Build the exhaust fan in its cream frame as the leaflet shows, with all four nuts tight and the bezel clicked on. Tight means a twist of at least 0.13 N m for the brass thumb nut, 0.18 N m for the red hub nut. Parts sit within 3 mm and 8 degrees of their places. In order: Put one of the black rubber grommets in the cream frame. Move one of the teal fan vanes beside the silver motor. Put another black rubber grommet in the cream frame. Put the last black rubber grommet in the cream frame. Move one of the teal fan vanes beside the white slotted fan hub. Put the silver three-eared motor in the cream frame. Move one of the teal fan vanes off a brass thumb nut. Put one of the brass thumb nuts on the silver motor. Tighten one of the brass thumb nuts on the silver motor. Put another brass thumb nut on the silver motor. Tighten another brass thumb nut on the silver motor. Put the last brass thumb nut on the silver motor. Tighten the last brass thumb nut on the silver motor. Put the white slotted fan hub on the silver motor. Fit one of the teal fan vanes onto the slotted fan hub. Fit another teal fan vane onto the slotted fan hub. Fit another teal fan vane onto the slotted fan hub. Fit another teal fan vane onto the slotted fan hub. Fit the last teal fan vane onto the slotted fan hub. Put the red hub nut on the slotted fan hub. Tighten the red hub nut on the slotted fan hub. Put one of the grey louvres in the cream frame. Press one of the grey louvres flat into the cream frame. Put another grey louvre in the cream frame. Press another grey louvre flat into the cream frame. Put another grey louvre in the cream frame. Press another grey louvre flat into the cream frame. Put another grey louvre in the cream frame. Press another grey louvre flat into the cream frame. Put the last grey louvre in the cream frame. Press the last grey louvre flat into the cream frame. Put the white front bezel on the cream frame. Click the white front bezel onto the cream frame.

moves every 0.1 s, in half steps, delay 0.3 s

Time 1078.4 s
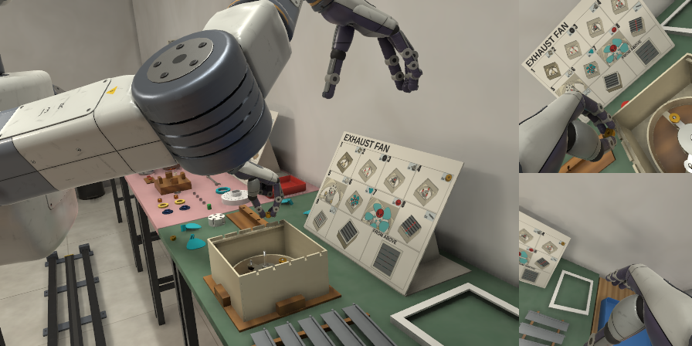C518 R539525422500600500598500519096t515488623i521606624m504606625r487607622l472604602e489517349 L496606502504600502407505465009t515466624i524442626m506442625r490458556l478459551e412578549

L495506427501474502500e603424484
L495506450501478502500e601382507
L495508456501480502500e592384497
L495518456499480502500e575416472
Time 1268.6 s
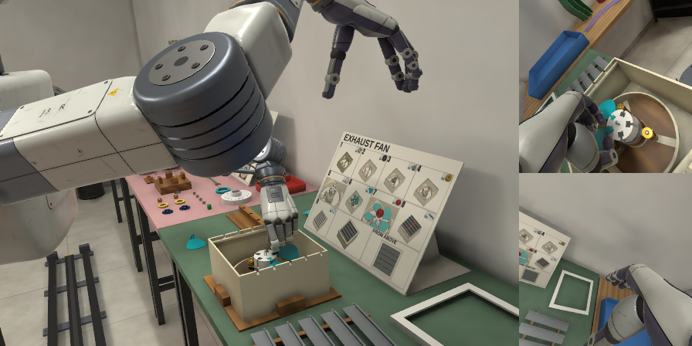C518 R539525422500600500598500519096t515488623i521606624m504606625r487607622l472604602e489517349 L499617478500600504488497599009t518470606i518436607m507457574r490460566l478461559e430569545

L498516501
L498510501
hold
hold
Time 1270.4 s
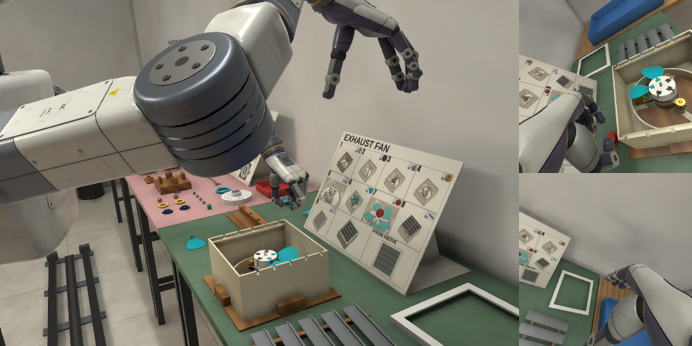C518 R539525422500600500598500519096t515488623i521606624m504606625r487607622l472604602e489517349 L509606510498600493428503569013t518473606i518433608m507456574r490460566l478461559e417560556

L538492608490428486500
L538498606492428486500
L538502606494426483500
L538506608495426483500
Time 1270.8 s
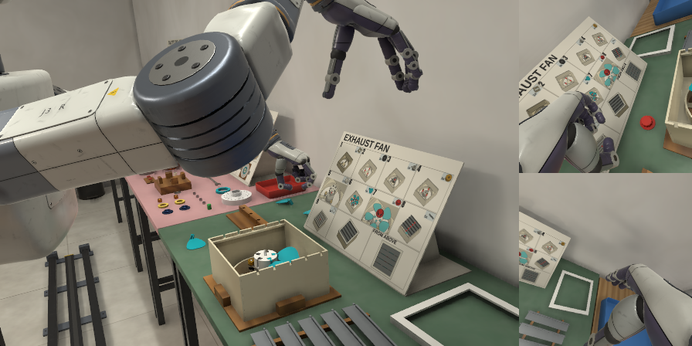C518 R539525422500600500598500519096t515488623i521606624m504606625r487607622l472604602e489517349 L517602531509598485405513527013t518473606i518433608m507456574r490460566l478461559e409558560

L540508605499426482500
L539516602502428483500
L535540588502436485500e534544473
L529570571503448489500
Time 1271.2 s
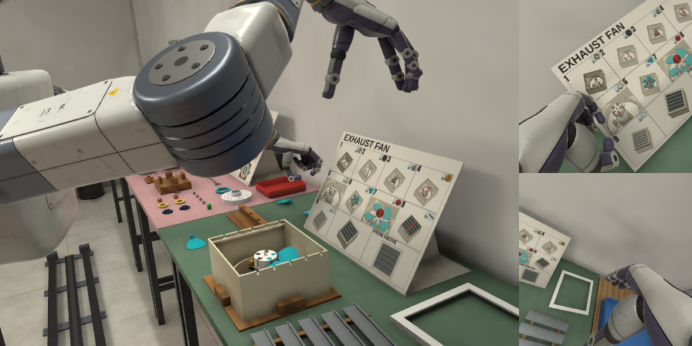C518 R539525421500600500598500519096t515488623i521606624m504606625r487607622l472604602e489517349 L525602552526596489405523478013t518473606i518433608m507456574r490460566l478461559e407559560

L519594543502468493500
L509602518503484497500
L503590503
L499568498
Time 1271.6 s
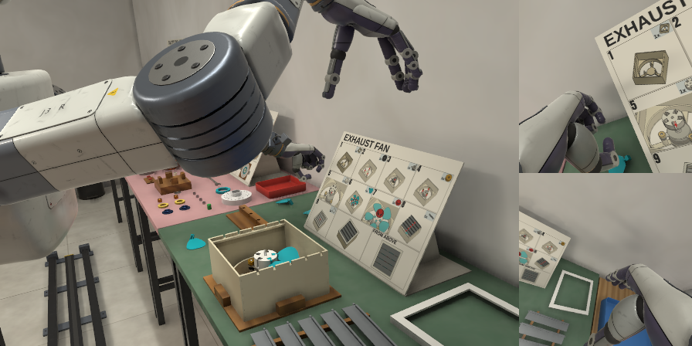C518 R539525421500600500598500519096t515488623i521606624m504606625r487607622l472604602e489517349 L532609571538593502425532441014t518473606i518433608m507456574r490460566l478461559e413566555

L499534498
hold
L500502500
hold
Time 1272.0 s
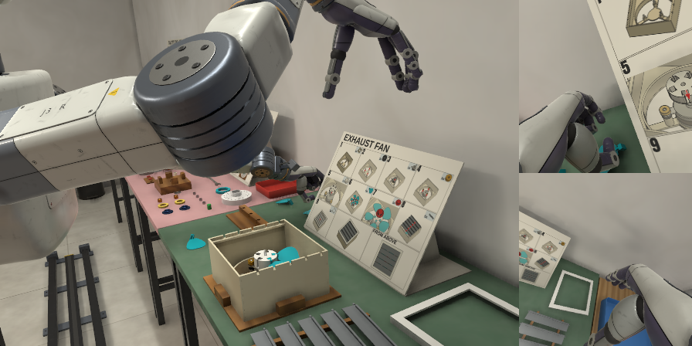C518 R539525422500600500598500519096t515488623i521606624m504606625r487607622l472604602e489517349 L534626573538592506430533437014t518473606i518433608m507456574r490460566l478461559e416575549

hold
L502520499
L504538499
L506548500
L508542500
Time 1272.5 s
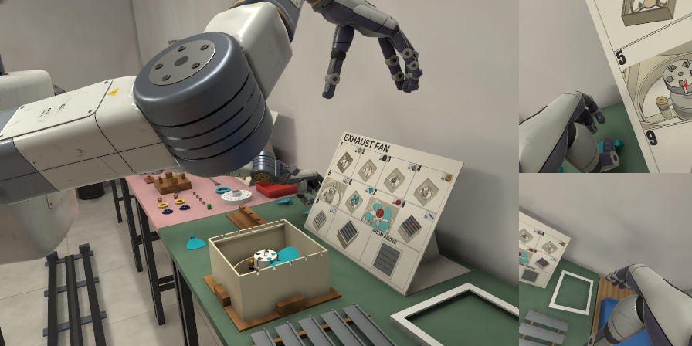C518 R539525422500600500598500519096t515488623i521606624m504606625r487607622l472604602e489517349 L533627573539592506430534437014t518473606i518433608m507456574r490460566l478461559e416576549

L507534502500498500500
L504524501
L502514501
hold
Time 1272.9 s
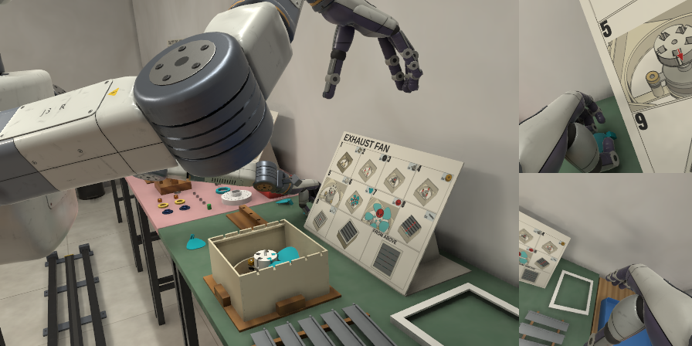C518 R539525422500600500598500519096t515488623i521606624m504606625r487607622l472604602e489517349 L535636573538592506430533437014t518473606i518433608m507456574r490460566l478461559e419579545

hold
Lt500495500i500505500
hold
Li500505500
Lt500498500i501505500
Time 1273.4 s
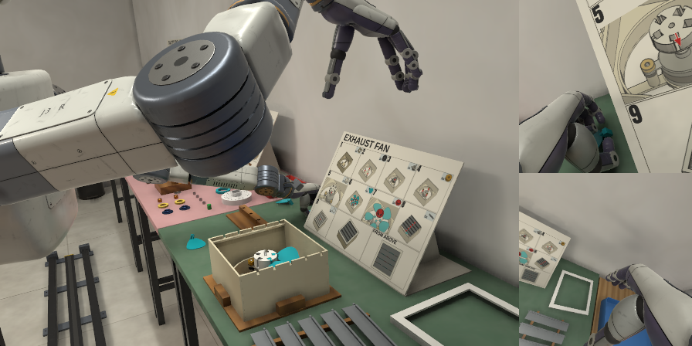C518 R539525421500600500598500519096t515488623i521606624m504606625r487607622l472604602e489517349 L535638574538592507431533436014t518473606i518433608m507456574r490460566l478461559e420581543

Li501505500
Lt500498500i501505500
Lt500497500i500505500
Lt500497500i500505500
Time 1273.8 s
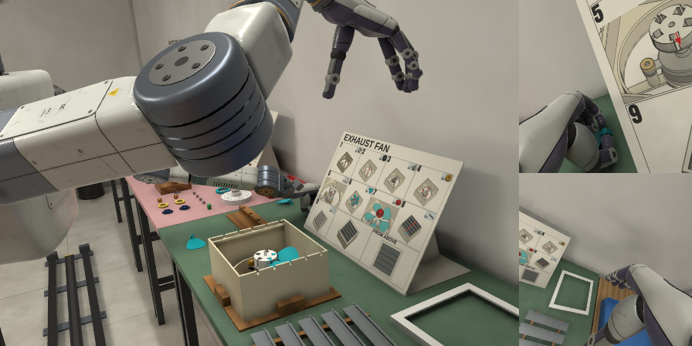C518 R539525422500600500598500519096t515488623i521606624m504606625r487607622l472604602e489517349 L535638574538592507431533436006t518468606i518439608m507456574r490460566l478461559e420581543

Li500502500
Lt500499499i500501499
Lt501497497i501504497m500500497r500500497l501500498
hold
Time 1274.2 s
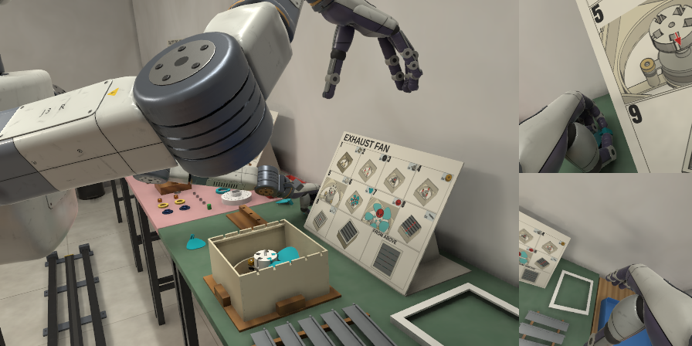C518 R539525422500600500598500519096t515488623i521606624m504606625r487607622l472604602e489517349 L535638574538592507431533436000t518466607i519444608m507456574r490460566l478461559e420581543

Lt500495498i501505498m500500497r500500497l501499497
Lm500500497r500500497
Lm500500497l501500498
Lm500500497r500500497l500500498
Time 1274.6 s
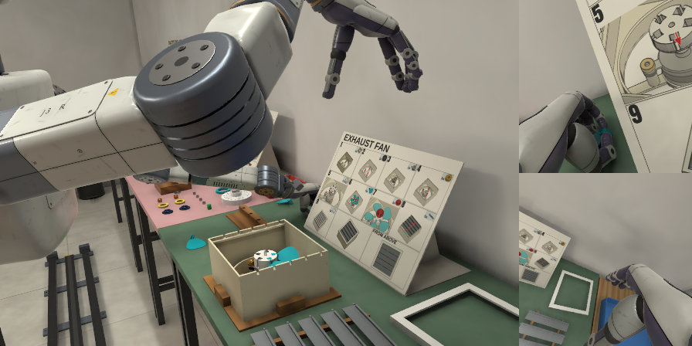C518 R539525422500600500598500519096t515488623i521606624m504606625r487607622l472604602e489517349 L535638574538592507431533436000t518465606i519445607m507456572r490460564l479461558e420581543

Lm500500497l500500498
Lm500500497r500499497l500500498
L500494500
L500486500i501505497m500500497r500499497l500499498
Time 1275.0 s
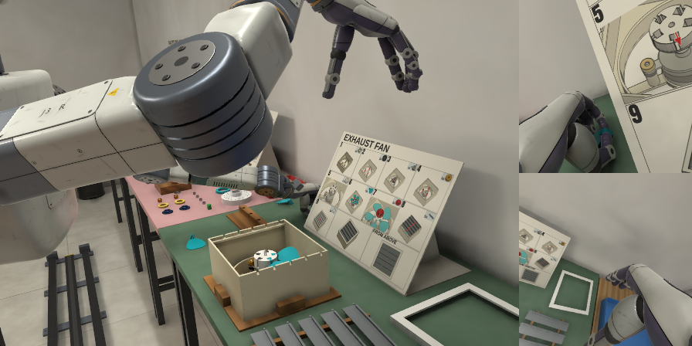C518 R539525421500600500598500519096t515488623i521606624m504606625r487607622l472604602e489517349 L535638574538592507431533436000t517465606i519445608m507456568r490460561l479460555e420581543

L500470500
L500454500e491474523
L498432494499500502500m500499499r500499499l500499499
L495412487499498504500
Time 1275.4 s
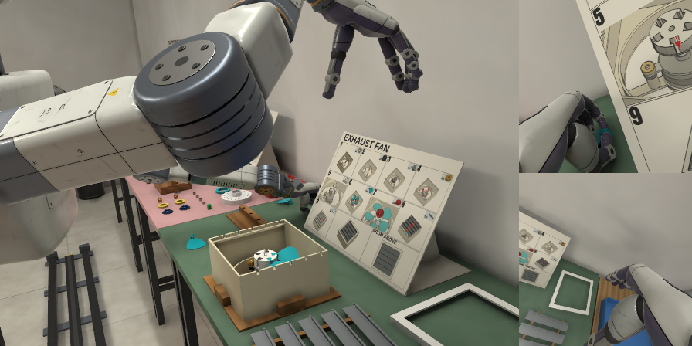C518 R539525422500600500598500519096t515488623i521606624m504606625r487607622l472604602e489517349 L535637574538592507431533436000t517465606i519445608m507456565r490459558l479460553e420580544

L486404469500496508500
L475412444499492513500
L468432424499490519500
L462450409498488523500
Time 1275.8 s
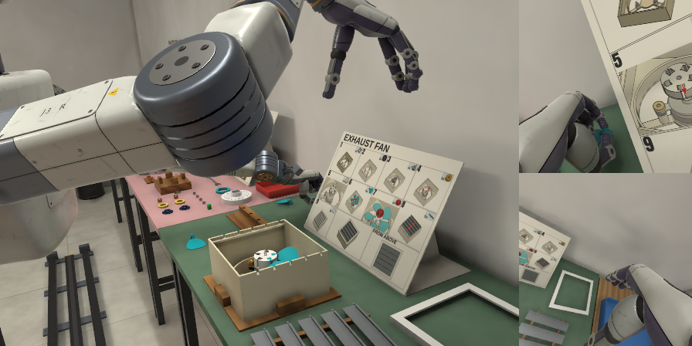C518 R539525422500600500598500519096t515488623i521606624m504606625r487607622l472604602e489517349 L535625573537593507431533436000t517465606i519445608m507455563r490458556l478458551e418575549

L458464403498486525500
L455472400498486525500e525496492
L454474396498486525500
L455478398496484526500
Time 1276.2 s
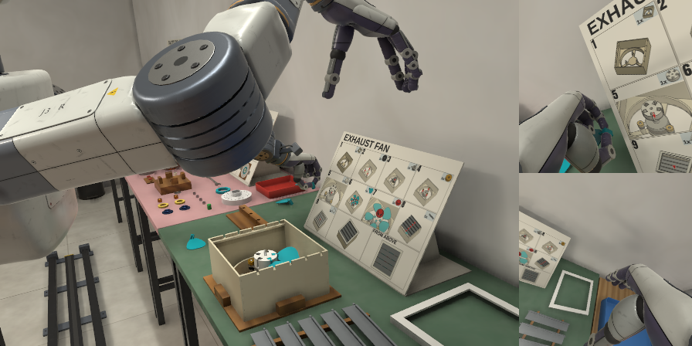C518 R539525422500600500598500519096t515488623i521606624m504606625r487607622l472604602e489517349 L528611559527596508432525431000t517465606i519445608m507455563r490458556l478458551e416571552

L457482398495484528500
L456486396495484528500
L456488396494486526500
L454492396494486526500e554512455
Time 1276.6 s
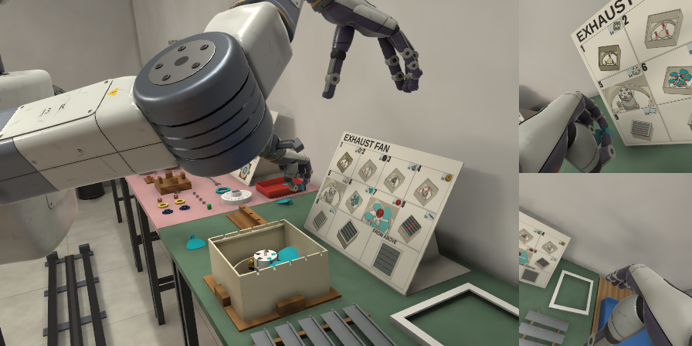C518 R539525422500600500598500519096t515488623i521606624m504606625r487607622l472604602e489517349 L519606540511599509436514424000t517465606i519445608m507455563r490458556l478458551e421571549

L457494399492486525500e556488467
L461498405494486524500e562438490
L465500412493486522500e566400501
L460502411494486524500t502496499r499499499e567394495
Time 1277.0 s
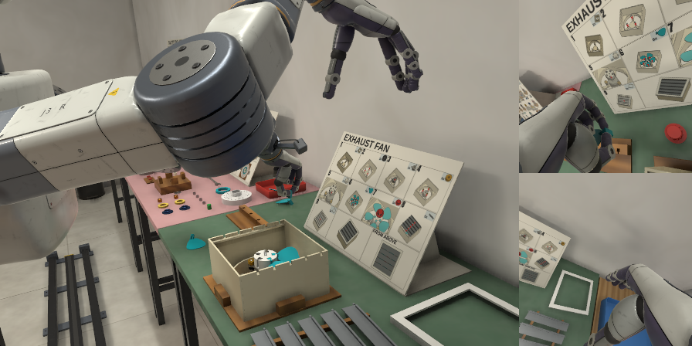C518 R539525421500600500598500519096t515488623i521606624m504606625r487607622l472604602e489517349 L509603520493600506443501418000t517465606i519445608m507455563r490458556l478458551e430574542

L457504406490484525500e564412477
L454506400490484525500e562434461
L456510402490484523500e556450454
L460532411491486521500e548464454
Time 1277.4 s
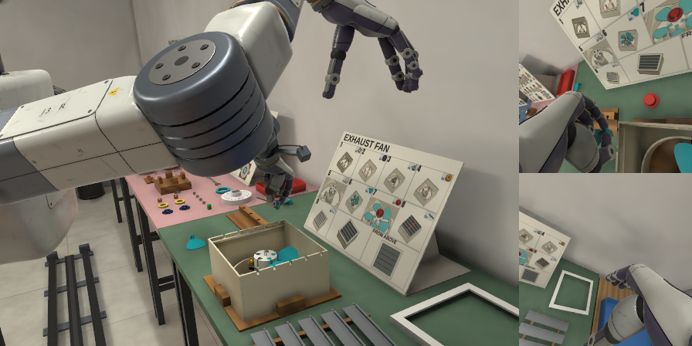C518 R539525422500600500598500519096t515488623i521606624m504606625r487607622l472604602e489517349 L501603502478598500451489413000t517465606i519445608m507455563r490458556l478458551e442559541

L472550431492488517500e537476459
L483560459495494512500e525482471
L494550483e514486484
L499532496e505494495
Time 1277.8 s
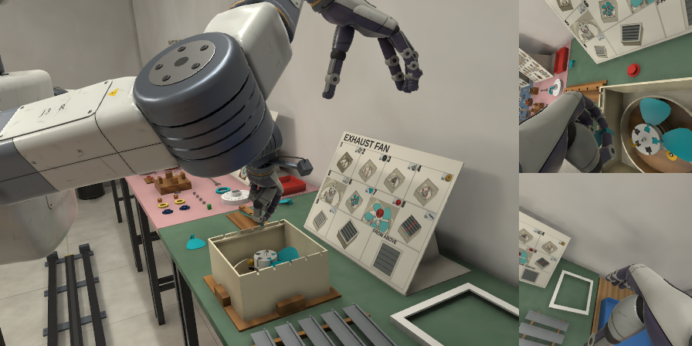C518 R539525421500600500598500519096t515488623i521606624m504606625r487607622l472604602e489517349 L492605483464593492462478410000t518465607i519445608m507455563r489457556l478458551e453549533

L500512500e500498500
Le500498500
hold
hold
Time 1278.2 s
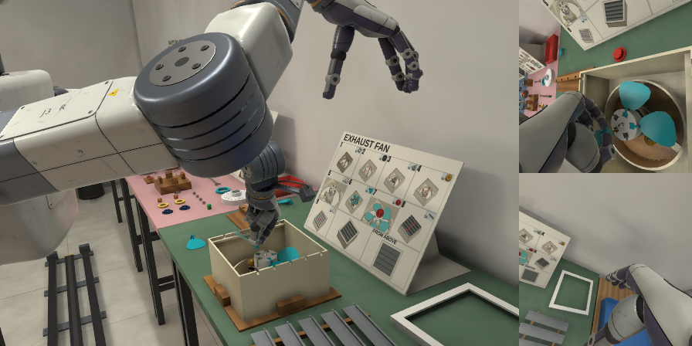C518 R539525421500600500598500519096t515488623i521606624m504606625r487607622l472604602e489517349 L489615478459591489466474410000t518465607i519445608m507455563r489457556l478458551e457546529

L502500501505502503500e510486489
L502502501510506506500e519470478
L502508499510506506500
L500512500507504502500e512482484
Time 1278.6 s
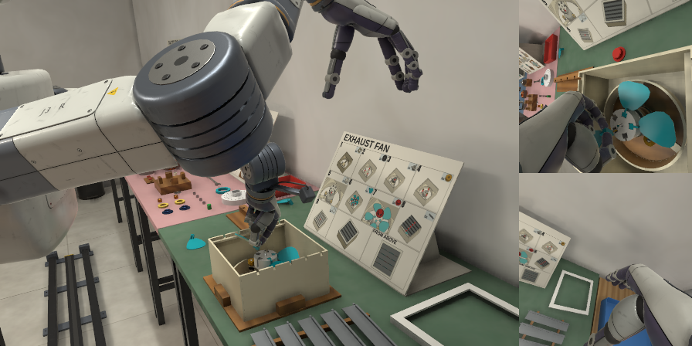C518 R539525421500600500598500519096t515488623i521606624m504606625r487607622l472604602e489517349 L489615478460591489466474410000t518465607i519445608m507455563r489457556l478458551e457546529

L498514501e508488490
L500510500e506486492
L500506500e503496495
L502504499e501498498
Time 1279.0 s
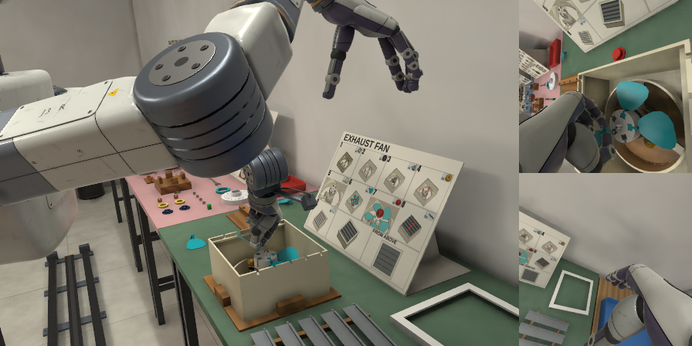C518 R539525421500600500598500519096t515488623i521606624m504606625r487607622l472604602e489517349 L489617478457590495464478409000t518465607i519445608m507455563r489457556l478458551e460542525

L502504501
L504504501
L505504503
L504504501499500498500t500496498
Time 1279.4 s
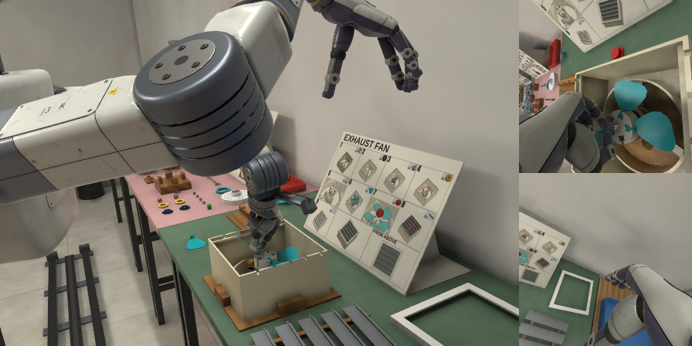C518 R539525422500600500598500519096t515488623i521606624m504606625r487607622l472604602e489517349 L489618478457590496464478409000t518465607i519445608m507455563r489457556l478458551e460540524

L500504500504504483500
L493502498509506465500
L491504496511506456500
L491504496511504456500
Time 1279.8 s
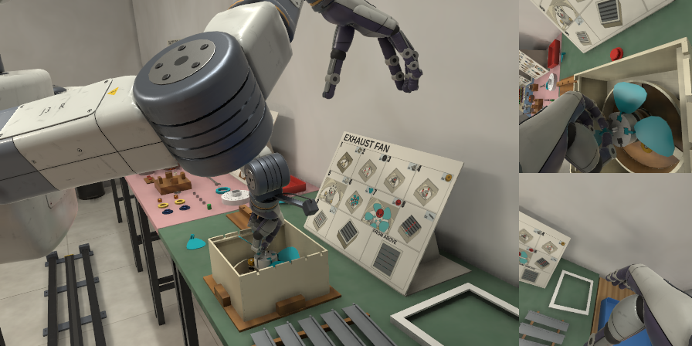C518 R539525422500600500598500519096t515488623i521606624m504606625r487607622l472604602e489517349 L490619479457590496463478409000t518465607i519445608m507455563r489457556l478458551e460541524

L491506498509502463500
L493506498508502469500e504500493
hold
L499502498502500493500
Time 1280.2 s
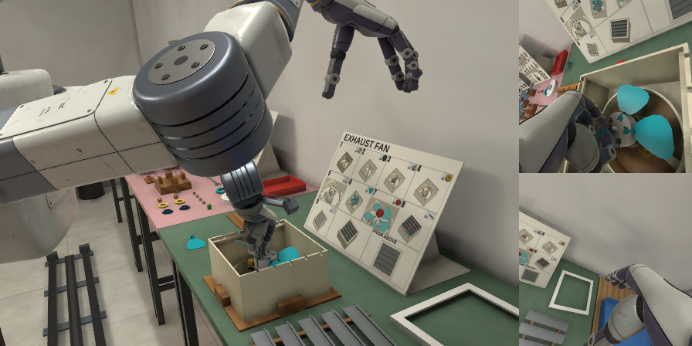C518 R539525422500600500598500519096t515488623i521606624m504606625r487607622l472604602e489517349 L490620479482598503457495410000t518465606i519445608m507455563r489457556l478458551e460540525

L500500500
hold
hold
Lt500498499i500503498
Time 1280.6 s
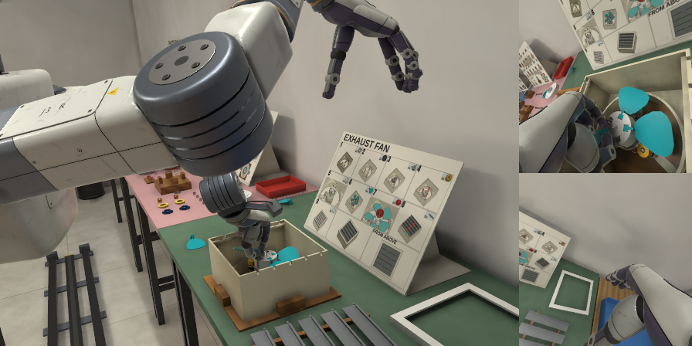C518 R539525421500600500598500519096t515488623i521606624m504606625r487607622l472604602e489517349 L489620478496600507456504410000t518465606i519445608m507455563r489457556l478458551e460540525

Lt500499500i500501500
Lt500502500i500498500
Lt500504500i500496500
Lt500507500i499491500m500501503r500501502l500501501
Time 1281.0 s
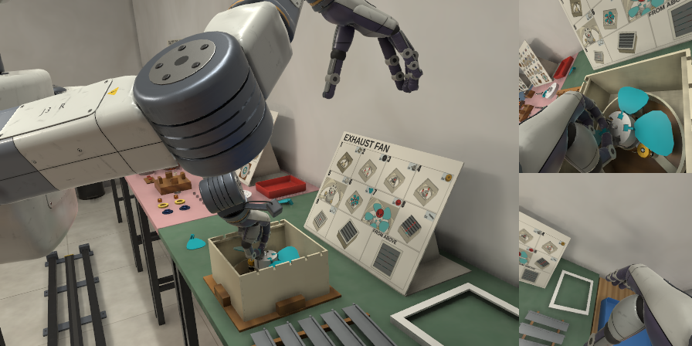C518 R539525422500600500598500519096t515488623i521606624m504606625r487607622l472604602e489517349 L489621478496600507456504410000t518465606i519445608m507455563r489457556l478458551e460540525

Lt500505501i499492500m500501506r501503503l500500503
Lt499500500i499495500r500502506l500501503
Lt500498500m500500506r500501504l501502506
Lm499500506
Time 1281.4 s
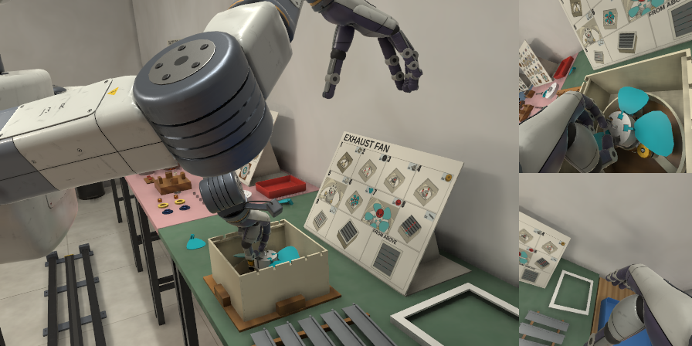C518 R539525422500600500598500519096t515488623i521606624m504606625r487607622l472604602e489517349 L489621479496600507456504410007t518470606i519441608m507456563r490457556l478458551e460540525

Lr500500502l500500503
L499494498r500500502l500500502
L497482497496500499500i500501500m500500501r500500502
L496476493488500501500r500500502
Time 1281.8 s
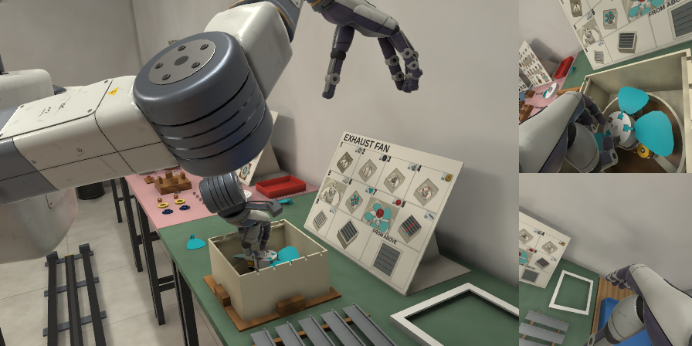C518 R539525422500600500598500519096t515488623i521606624m504606625r487607622l472604602e489517349 L489621479496600507456504410009t517470607i518436608m507457571r490460561l478461557e460540525

L493480487478500502500r500500502
L490494484476500502500r500500502l501500501
L492504486478500502500
L497514490485500500500
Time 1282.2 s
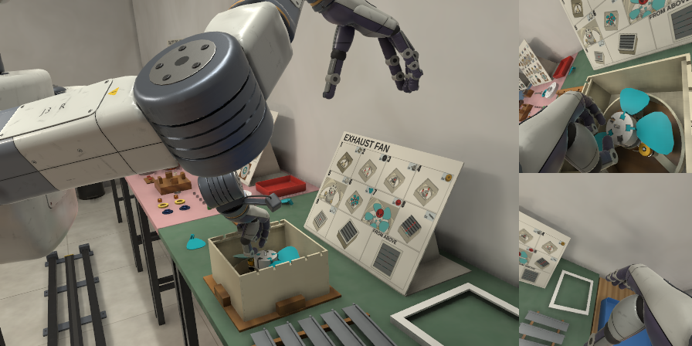C518 R539525421500600500598500519096t515488623i521606624m504606625r487607622l472604602e489517349 L489618478496600504456502410009t518470607i518436608m506457574r490460564l478461559e459539526

L500518494
L501516498498500501500
hold
L500502500
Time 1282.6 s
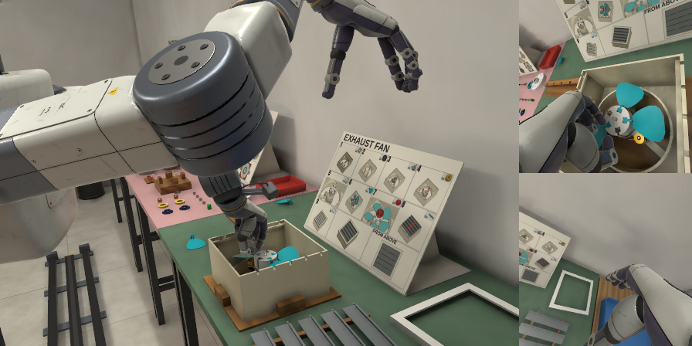C518 R539525422500600500598500519096t515488623i521606624m504606625r487607622l472604602e489517349 L488618474495599490456488411009t518470607i518436608m506457574r490460566l479461560e456540531

hold
hold
L500476500t500503500i500497500
L497454505
L484448527499508502500e477460533
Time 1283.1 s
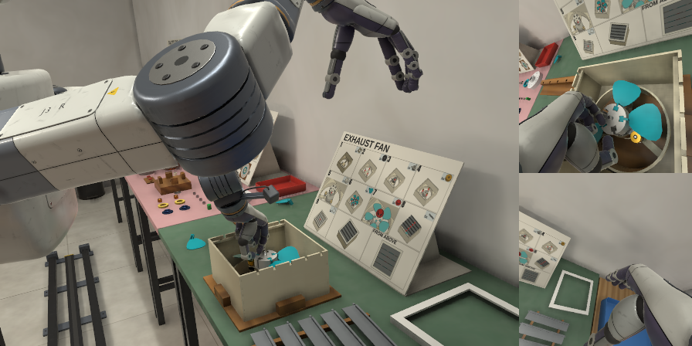C518 R539525422500600500598500519096t515488623i521606624m504606625r487607622l472604602e489517349 L488620474495599489456487411009t518470607i518436608m506457574r490460566l479461560e456541531

L467460556498516507500
L451474581498524509500
L443488591497526511500
L442496594497528511500
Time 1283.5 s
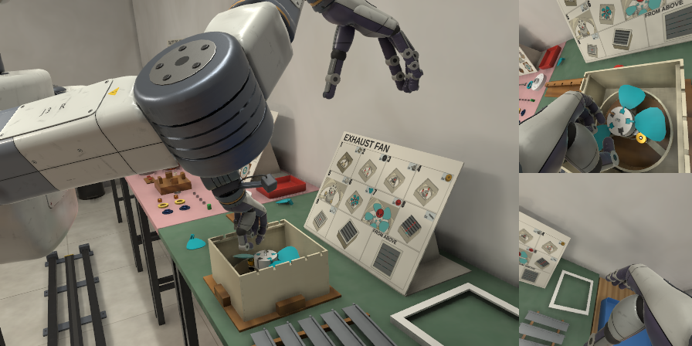C518 R539525421500600500598500519096t515488623i521606624m504606625r487607622l472604602e489517349 L487613476494599489455487412013t518473607i518434608m506457574r490460566l479461560e454537534

L442502594499528511500e386484579
L441506592499528511500e383488566
L442510594499528513500e375490559
L444514593499528513500
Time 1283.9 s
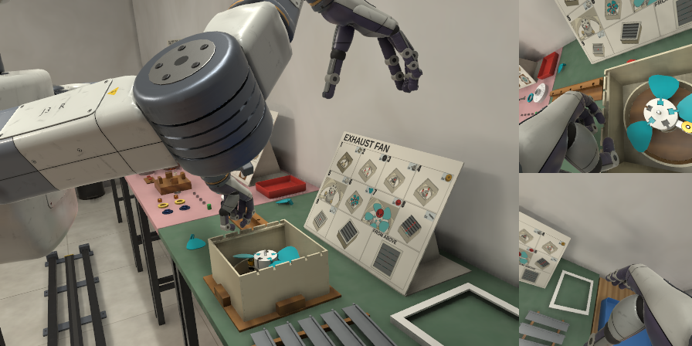C518 R539525422500600500598500519096t515488623i521606624m504606625r487607622l472604602e489517349 L476610492485598488442482421013t518473607i518433608m506457574r490460566l479461560e437533550

L443518591501526512500
L441524592503526512500
L443528589503526510500
L443534589503528510500
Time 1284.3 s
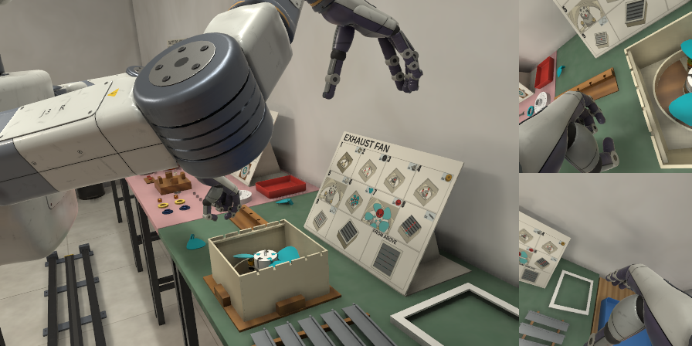C518 R539525421500600500598500519096t515488623i521606624m504606625r487607622l472604602e489517349 L465611510476597491429476433013t518473607i518433608m506457574r490460566l479461560e413531563

L444536587503528510500
L445538584503526512500
L452536577503522510500
L465538555502516508500
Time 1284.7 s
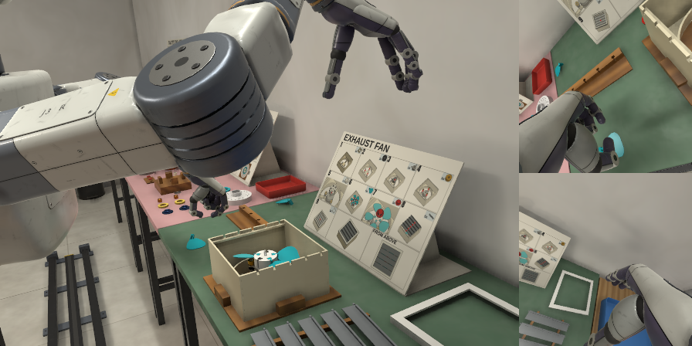C518 R539525421500600500598500519096t515488623i521606624m504606625r487607622l472604602e489517349 L453617528468595497420471447013t518473607i518433608m506457574r490460566l479461560e388534567

L481538530
L494526510502504499500
hold
hold
